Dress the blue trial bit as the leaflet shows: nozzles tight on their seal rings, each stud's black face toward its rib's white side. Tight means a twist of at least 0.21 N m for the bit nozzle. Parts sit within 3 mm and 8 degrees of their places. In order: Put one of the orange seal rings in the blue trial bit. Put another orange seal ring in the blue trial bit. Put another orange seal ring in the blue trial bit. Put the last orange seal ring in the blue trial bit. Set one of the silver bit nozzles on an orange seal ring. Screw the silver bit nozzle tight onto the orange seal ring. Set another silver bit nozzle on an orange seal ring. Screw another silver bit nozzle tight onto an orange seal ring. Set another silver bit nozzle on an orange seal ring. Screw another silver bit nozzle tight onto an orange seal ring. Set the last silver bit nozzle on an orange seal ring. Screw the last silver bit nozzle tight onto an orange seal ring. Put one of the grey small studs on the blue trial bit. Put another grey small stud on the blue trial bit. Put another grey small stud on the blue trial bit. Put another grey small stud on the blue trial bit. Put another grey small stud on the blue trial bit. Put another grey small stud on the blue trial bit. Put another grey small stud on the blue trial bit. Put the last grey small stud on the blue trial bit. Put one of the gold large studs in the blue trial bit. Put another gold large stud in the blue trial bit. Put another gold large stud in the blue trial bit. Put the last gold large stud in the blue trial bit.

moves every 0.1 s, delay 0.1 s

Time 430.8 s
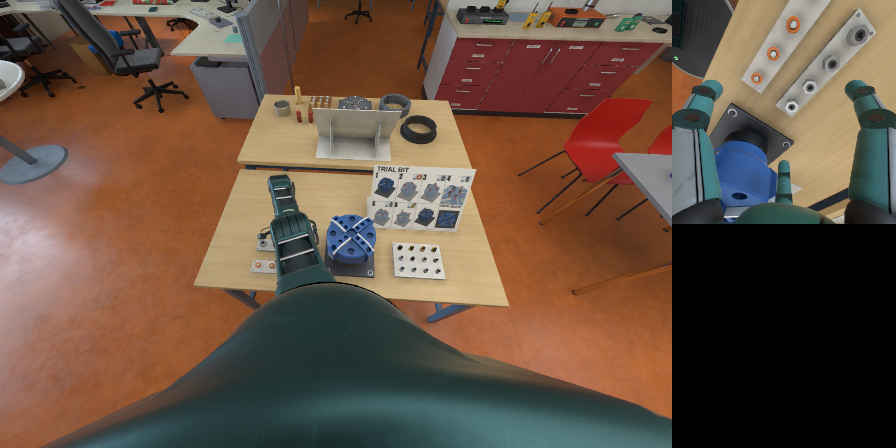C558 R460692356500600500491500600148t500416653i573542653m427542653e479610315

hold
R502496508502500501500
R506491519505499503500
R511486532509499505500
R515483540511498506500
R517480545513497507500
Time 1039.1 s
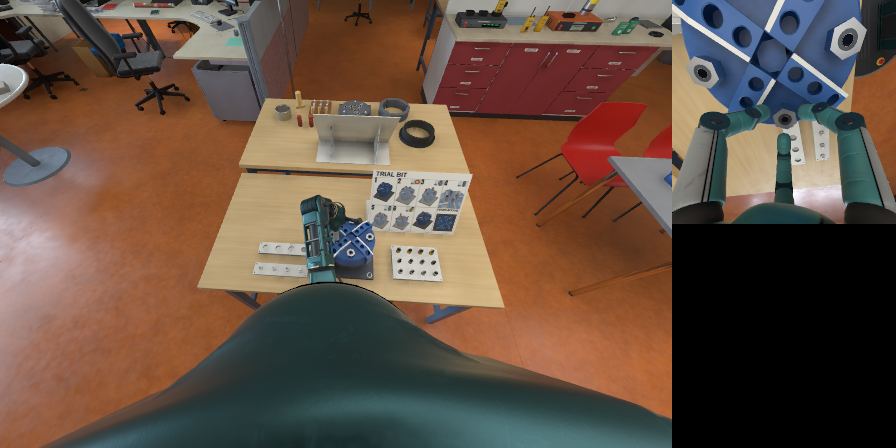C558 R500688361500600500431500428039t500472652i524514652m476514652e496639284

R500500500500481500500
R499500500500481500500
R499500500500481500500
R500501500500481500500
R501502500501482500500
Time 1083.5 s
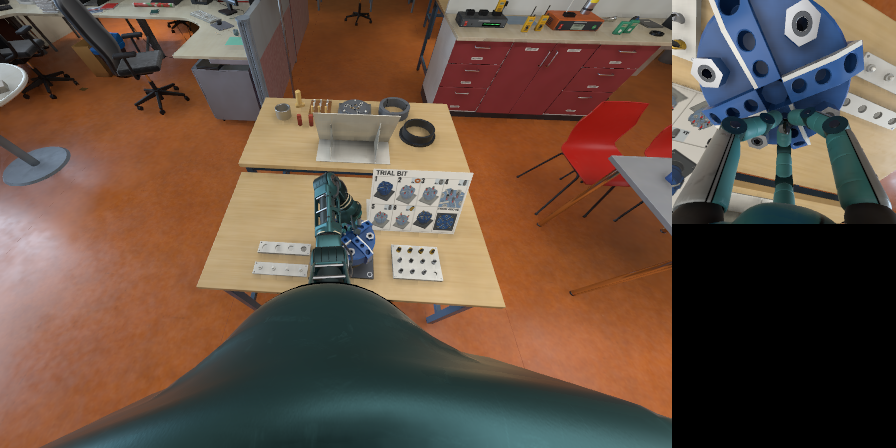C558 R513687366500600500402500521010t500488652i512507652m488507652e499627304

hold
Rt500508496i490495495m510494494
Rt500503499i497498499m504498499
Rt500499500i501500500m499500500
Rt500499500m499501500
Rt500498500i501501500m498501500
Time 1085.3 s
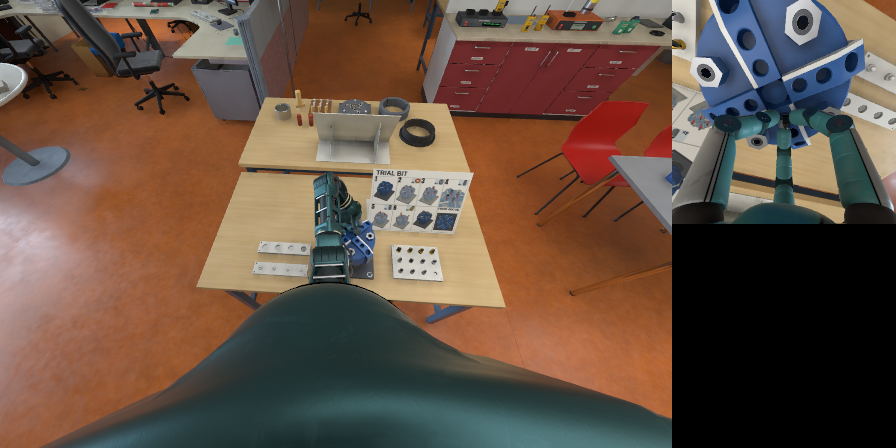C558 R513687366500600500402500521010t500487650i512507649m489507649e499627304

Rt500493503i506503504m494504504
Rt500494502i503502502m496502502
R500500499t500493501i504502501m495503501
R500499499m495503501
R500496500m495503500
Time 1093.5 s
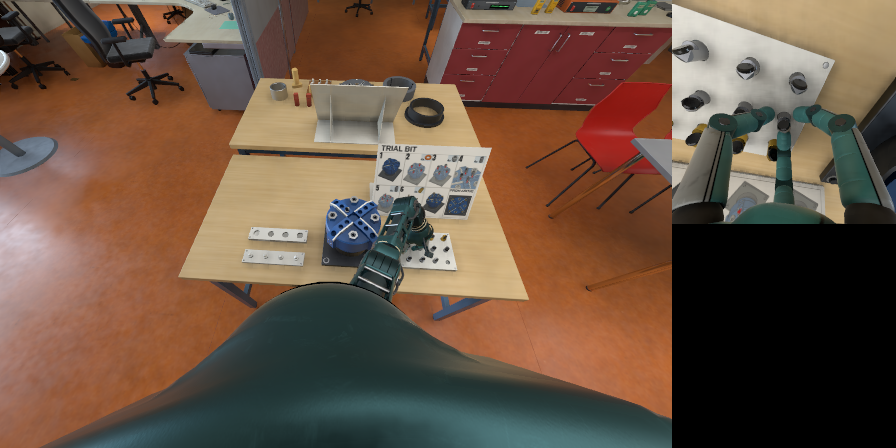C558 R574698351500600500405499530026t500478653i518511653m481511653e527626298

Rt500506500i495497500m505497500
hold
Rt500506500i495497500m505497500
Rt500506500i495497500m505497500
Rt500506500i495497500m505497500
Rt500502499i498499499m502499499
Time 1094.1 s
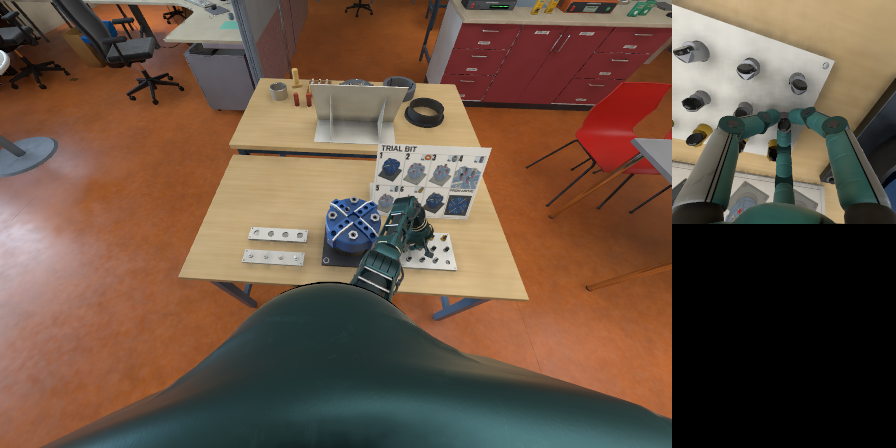C558 R574698351500600500405500530013t500486653i513508654m487508653e527626299

Rt500505496i493496495m507496495
Rt500510494i488493492m512493492
Rt500512494i485491491m515492491
hold
hold
hold
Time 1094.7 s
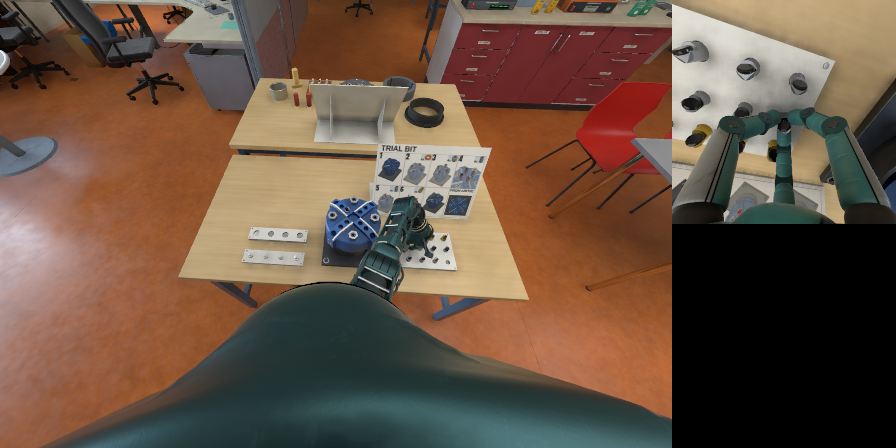C558 R574698351500600500405500530011t500487652i512507652m488507652e527626298

R500499500
R500494500e500496501
R500487500e500489501
R500480500e500481501
R500474500e500478500
R500471500e499478500
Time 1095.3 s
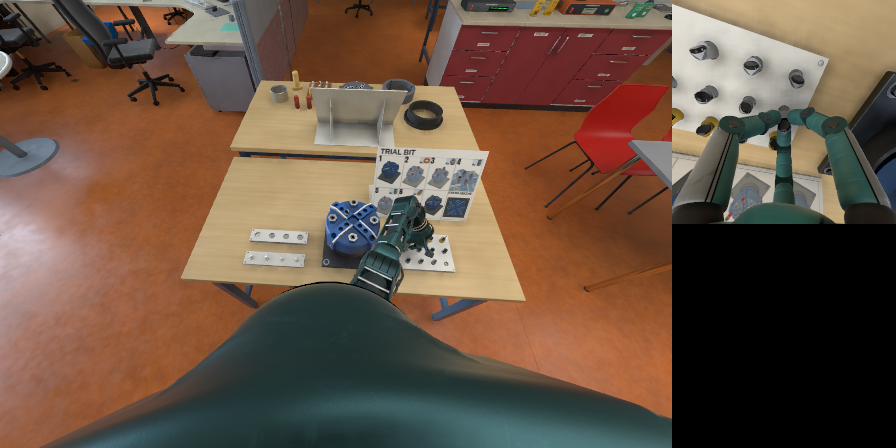C558 R574697351500600501405500530011t500487652i512507652m488507652e527626298

R500474500e499479500
R500477500e500478500
R500478500e500477500
R500477500e500477500
R500478500e500478501
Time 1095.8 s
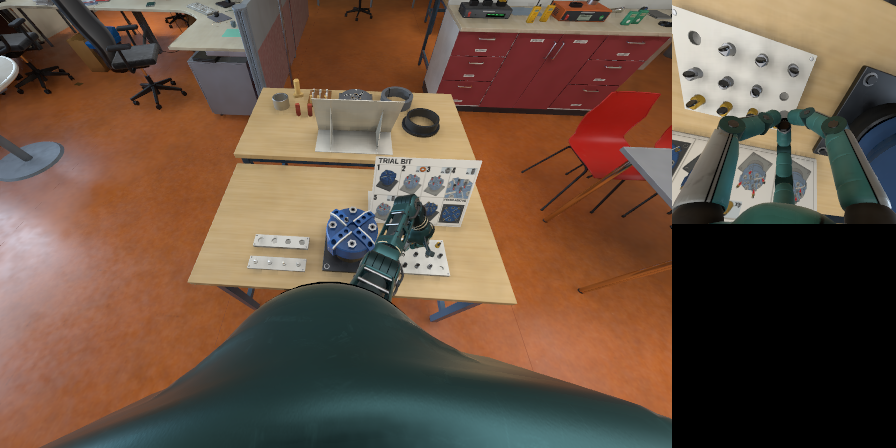C558 R574696351500600500405500530011t500487652i512507652m488507652e527626298

R499478499e500478500
R500478500e500477500
R500477500e500477501
R500479500e500477501
R500483500e500477501
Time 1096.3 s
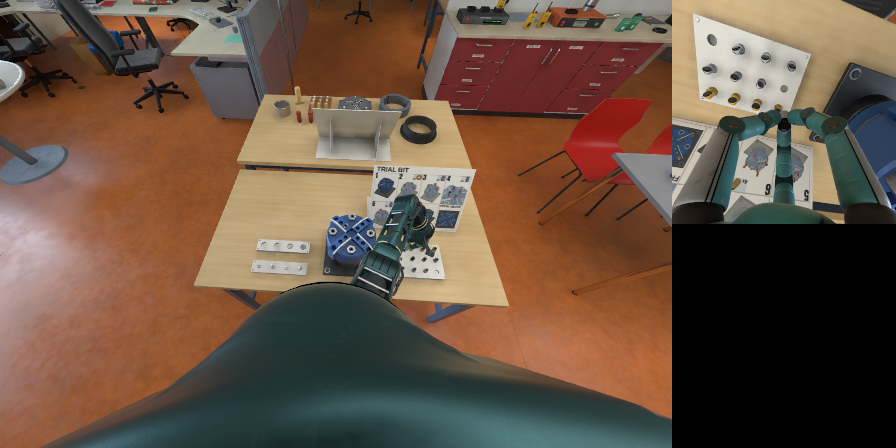C558 R574696351500600500405500530011t500487652i512507652m488507652e527626298

R500489500e500482502
hold
hold
hold
hold
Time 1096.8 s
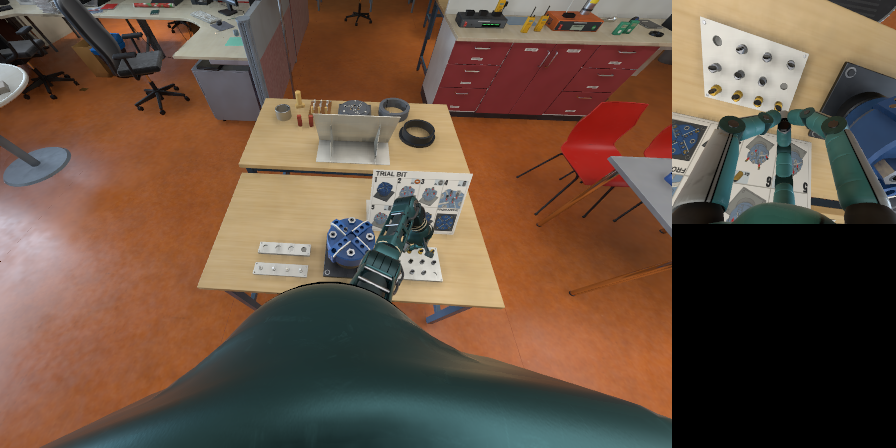C558 R574697351500600500405500530011t500487652i512507652m488507652e527626298

hold
R493489500500499500500
R486477500500497500500
R477466501500496500500
R471462501499495500500
R462467503499494500500
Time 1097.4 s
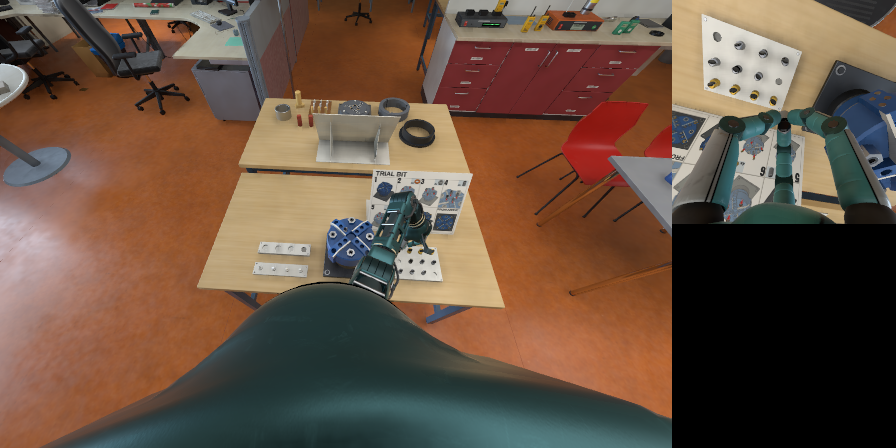C558 R567687351500600501403500526011t500487652i512507652m488507652e522630295

R456476504500494500500
R451487505500493500500
R449495504499492501500
R449501502499492501500
R449502501500493500500
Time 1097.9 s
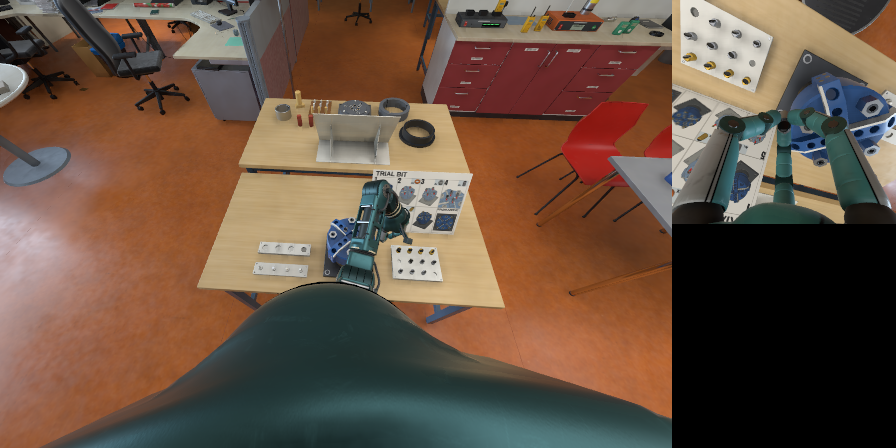C558 R544679353500600500401500514010t500487652i512507652m488507652e510635292

R449501502500493500500
R449499504500492501500
R454500504500492501500
R462501503500493501500
R473505502500495501500
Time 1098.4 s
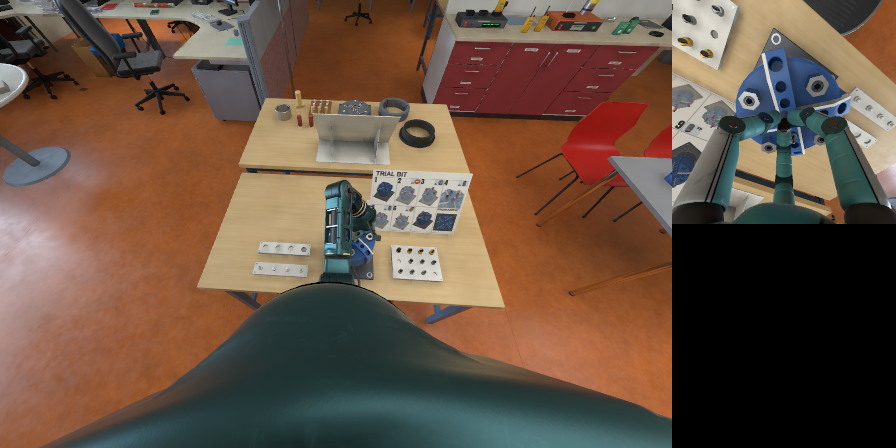C558 R521679354500600500400500502010t500487652i512507652m488507652e502636290

R483509502500497500500
R491511500500498500500
R495510500
R498508500
R499506500
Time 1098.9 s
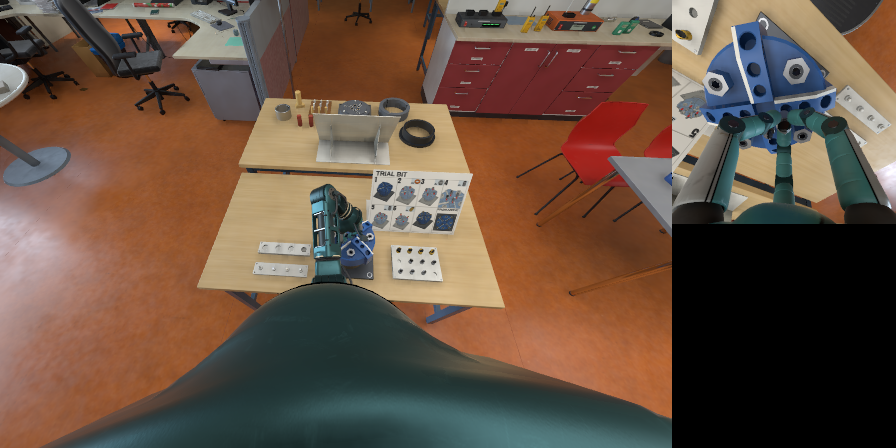C558 R512684355500600500400500496010t500487652i512507652m488507652e499637289

hold
hold
hold
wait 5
R500501499
R500502498
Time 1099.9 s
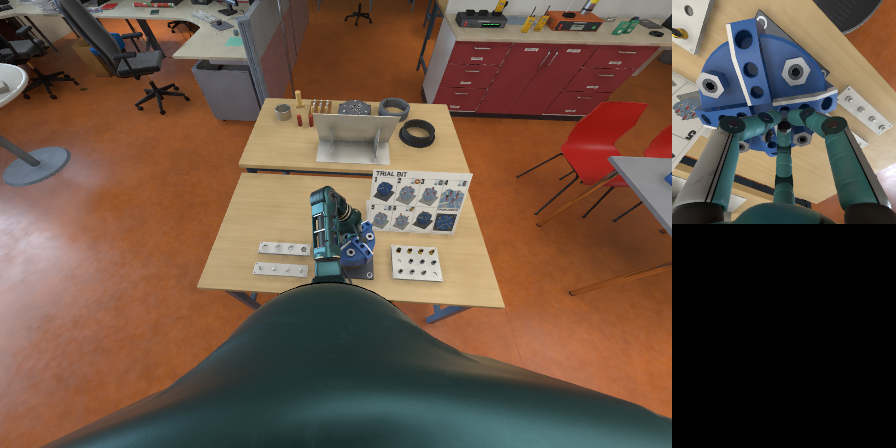C558 R512685355500600500400500496010t500487652i512507652m488507652e499637289

R499502498
R499502498
R500502499
R500502500
R500502500
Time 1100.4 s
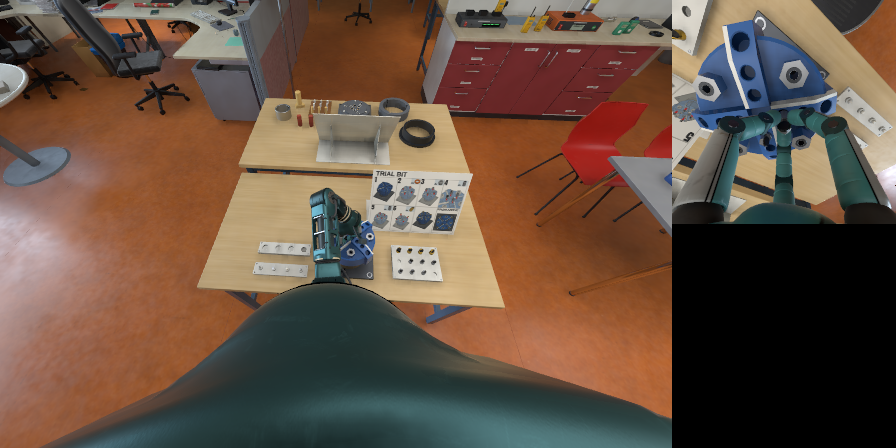C558 R512686354500600500400500496010t500487652i512507652m488507652e499637288

R500502500
R500503500
R499503500
R499502500
R499501499
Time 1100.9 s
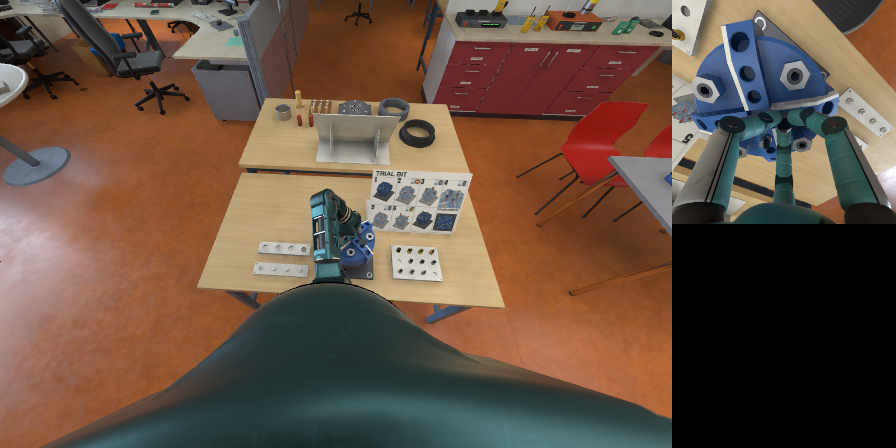C558 R512688354500600500400500496010t500487652i512507652m488507652e499637288

R499502499
R499502500
hold
hold
hold
